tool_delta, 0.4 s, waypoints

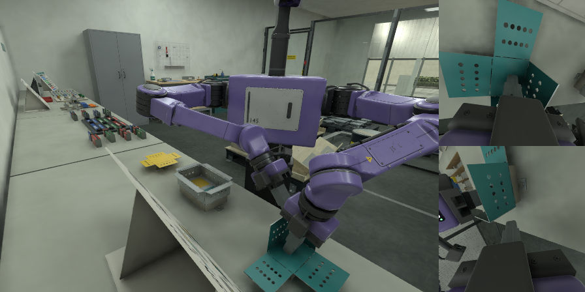R 184 346 466, 45 74 -50, -46 67 58, 0. L 168 383 380, -18 97 19, -62 -26 74, 0. Base. Camera 426, 1 35 94, 100 -2 0

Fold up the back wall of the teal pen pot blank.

R587519499499509505501 L499497514500499500501 B500500500
